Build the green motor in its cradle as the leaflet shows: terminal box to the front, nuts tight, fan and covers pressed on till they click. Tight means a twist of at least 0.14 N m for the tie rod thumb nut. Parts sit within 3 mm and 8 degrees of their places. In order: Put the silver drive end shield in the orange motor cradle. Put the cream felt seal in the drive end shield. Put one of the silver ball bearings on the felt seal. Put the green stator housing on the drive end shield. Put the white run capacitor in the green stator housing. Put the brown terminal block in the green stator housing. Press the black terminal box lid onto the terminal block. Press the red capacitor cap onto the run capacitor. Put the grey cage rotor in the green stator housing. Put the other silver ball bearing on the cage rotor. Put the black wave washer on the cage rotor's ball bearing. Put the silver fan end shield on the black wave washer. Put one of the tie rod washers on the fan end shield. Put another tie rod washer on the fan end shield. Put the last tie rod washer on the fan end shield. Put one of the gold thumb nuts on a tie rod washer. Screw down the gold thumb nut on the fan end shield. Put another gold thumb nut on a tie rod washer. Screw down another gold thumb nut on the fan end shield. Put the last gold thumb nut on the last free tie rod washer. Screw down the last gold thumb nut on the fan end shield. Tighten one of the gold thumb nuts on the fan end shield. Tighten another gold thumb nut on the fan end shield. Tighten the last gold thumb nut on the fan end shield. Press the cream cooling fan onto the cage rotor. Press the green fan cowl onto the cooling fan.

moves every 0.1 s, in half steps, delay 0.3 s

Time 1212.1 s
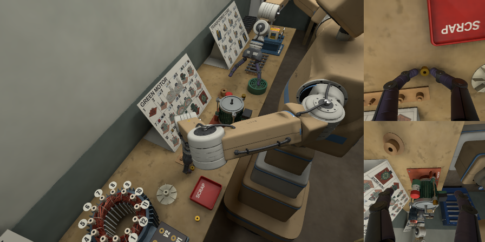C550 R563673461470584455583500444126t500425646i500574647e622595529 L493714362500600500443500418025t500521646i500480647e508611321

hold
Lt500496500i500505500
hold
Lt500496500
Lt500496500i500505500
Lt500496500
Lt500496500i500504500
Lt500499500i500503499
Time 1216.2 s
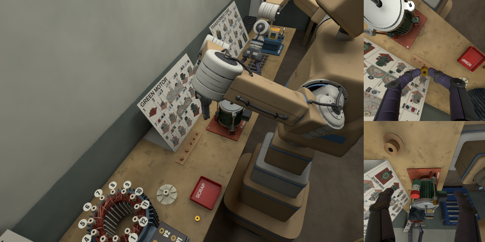C550 R563673461470584455583500444126t500425646i500574647e622595529 L511664399499600500518500402012t500515645i500486646e515576349

L529488552502472500500
L529492552502472500500
L527496552500474500500
L527498552500474500500
L527500552502474500500
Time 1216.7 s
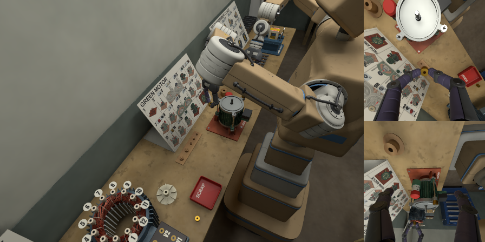C550 R563673461470584455583500444126t500425646i500574647e622595529 L518662412499600500541500409012t500515645i500486646e518576360

L527502550502474500500
L525502548502474500500
L521504544502478500500e525508546
L514514530502484500500
L508524516502492500500
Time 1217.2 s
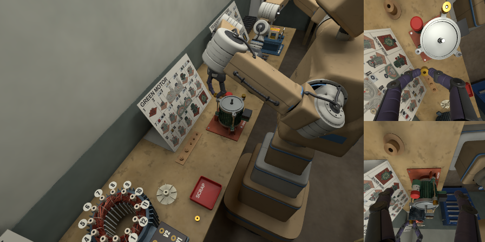C550 R563673461470584455583500444126t500425646i500574647e622595529 L525662427500600499564500423012t500515645i500486646e524579376

L504526504
L502520498
L502510496500500502500
hold
hold
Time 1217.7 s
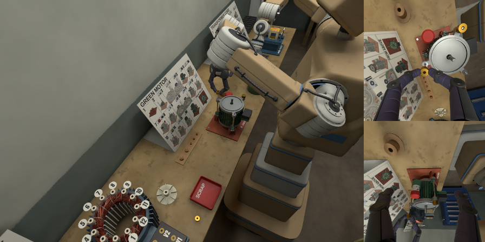C550 R563673461470584455583499444126t500425646i500574647e622595529 L528668434500600500571500429012t500515645i500486646e525582381

hold
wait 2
L502498496
L500498494
hold
L500498494
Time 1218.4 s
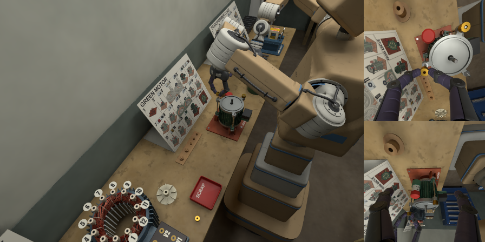C550 R563673461470584455583500444126t500425646i500574647e622595529 L527669433499600500571500429012t500515645i500486646e526583381

hold
L502498496
hold
L504500496502500502500
L506504496506500504500
L506506496506500506500
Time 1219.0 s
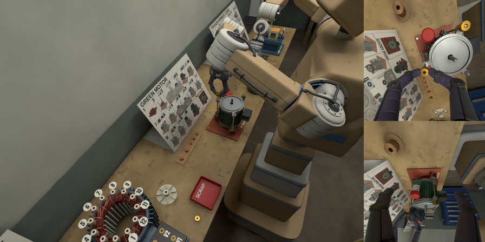C550 R563673461470584455583500444126t500425646i500574647e622595529 L527669433499600500571500429012t500515645i500486646e525583381

L506506496506500506500
L504506498
L502506498
L500504496
hold
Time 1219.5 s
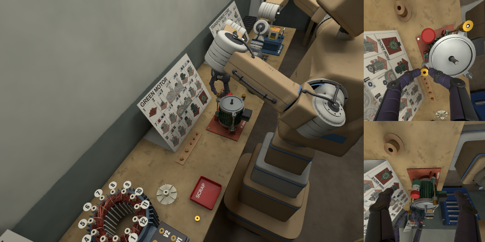C550 R563673461470584455583500444126t500425646i500574647e622595529 L528670433496600503571505430012t500515645i500486646e524583379

L502498496
hold
hold
hold
hold
L500500496498500496500
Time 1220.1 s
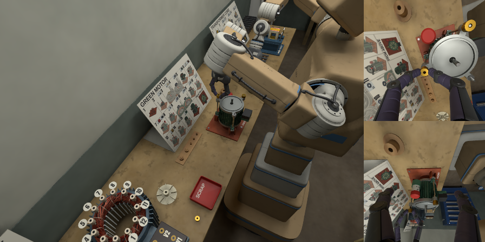C550 R563673461470584455583500444126t500425646i500574647e622595529 L528671433495600504571506430012t500515645i500486646e523584379

L498500498498500494500
hold
hold
hold
hold
hold
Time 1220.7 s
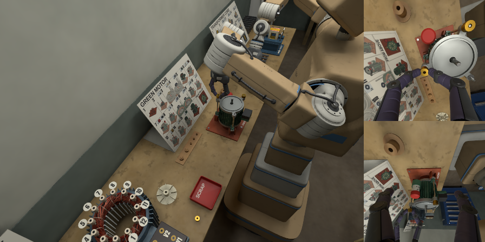C550 R563673461470584455583500444126t500425646i500574647e622595529 L528672433498600503571503430012t500515645i500486646e523585379

hold
hold
L500498496
L500498494
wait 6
L502500496
hold
L502502496
hold
L500500498
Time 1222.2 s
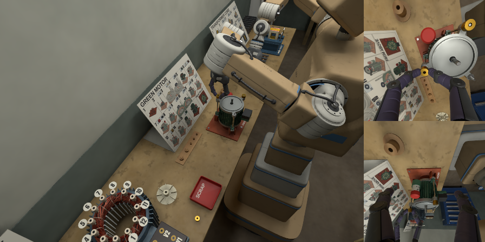C550 R563673461470584455583500444126t500425646i500574647e622595529 L528672433498600503571503429012t500515645i500486646e523585379

L500500498
hold
hold
hold
L502498496
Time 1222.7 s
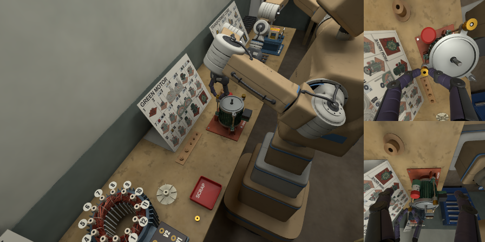C550 R563673461470584455583500444126t500425646i500574647e622595529 L528673433498600503571503430012t500515645i500486646e523585379

hold
hold
L502498498498500498500
L502500498
L500502498496500498500
L500502496
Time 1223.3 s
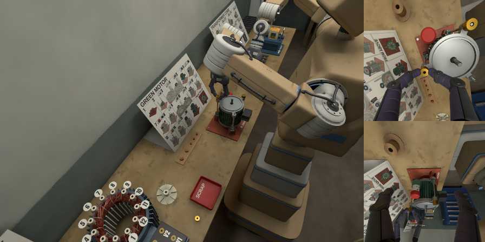C550 R563673461470584455583500444126t500425646i500574647e622595529 L528673433498600503571503430012t500515645i500486646e523585379

L502502496498498500500
hold
hold
L502500496
hold
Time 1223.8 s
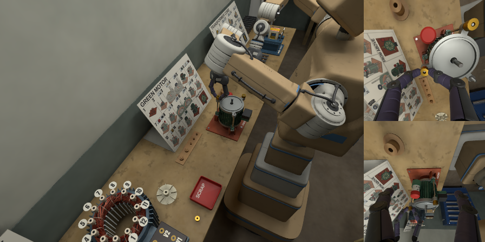C550 R563673461470584455583500444126t500425646i500574647e622595529 L528674433499600500571501430012t500515645i500486646e524586381

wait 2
L502500496500514500500t500493498i500510497
L502500496500532500500i500511496
L500500496500554500500
L500500498500572500500e512484506
L500500498500582500500
L500498498500588500500
